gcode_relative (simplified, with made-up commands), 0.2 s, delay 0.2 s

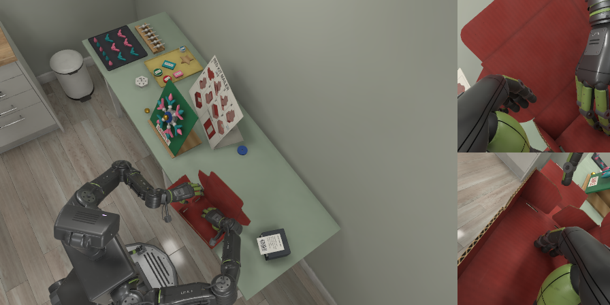R 480 -68 865, 1 2 -100, -16 99 2, 96, tips 16 -9 122, 22 106 124, 4 106 125, -13 107 122, -28 105 102. L 462 62 965, 43 -8 -90, -88 17 -44, 72, tips 15 -3 124, 21 -90 126, 4 -90 125, -13 -91 122, -27 -89 109. Base. Camera 171 -390 2444, 34 33 -88, 82 -57 10

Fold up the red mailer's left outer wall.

T1 G91 G1 X0.0 Y0.0 Z0.0 A0.0 B0.0 C0.0 S84.5
T1 M100 (middle) 0.1 -1.0 0.8
T2 G91 G1 X-2.3 Y5.7 Z1.9 A-0.6 B-1.3 C-3.0 S79.5
T2 M100 (thumb) -0.1 4.8 0.0
T2 M100 (index) 0.1 -5.6 0.0
T2 M100 (middle) -0.1 -5.3 0.0
T2 M100 (ring) 0.0 -4.8 0.0
T2 M100 (little) -0.2 -3.5 -0.6
